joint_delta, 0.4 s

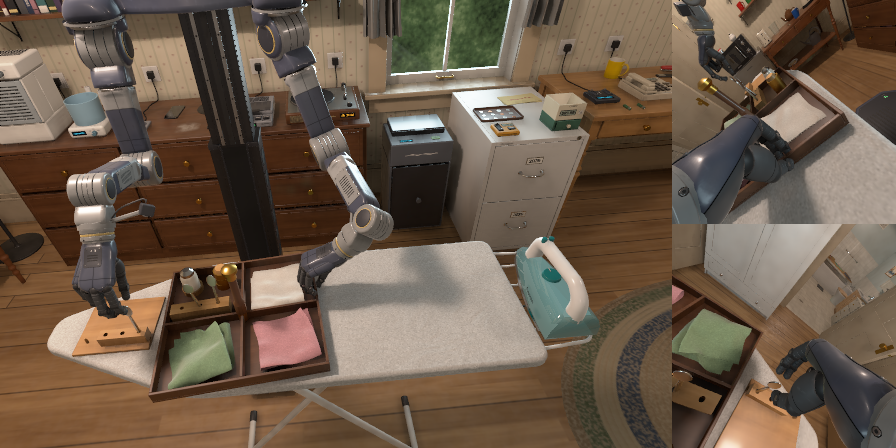R joints -4 19 -1 91 -3 -73 6, 548 -165 1014, 0 0 -100, 100 -1 0, 24, tips 15 27 125, 23 66 126, 7 66 125, -10 40 66, -22 39 60. L joints 41 28 -32 57 58 -95 -107, 446 233 906, 0 -14 -99, 1 99 -14, 1, tips 15 -39 125, 20 -55 126, 4 -55 126, -14 -54 122, -28 -51 108. Torso joints 772. Base. Camera 1123 263 1649, -77 3 -64, 8 100 -5

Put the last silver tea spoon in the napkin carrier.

R500487500481499532502499t500500500m500500500r500500499l500500500 L500500500500500500500499t501481493i499516493m500503498r500502499l500500500 B500500500
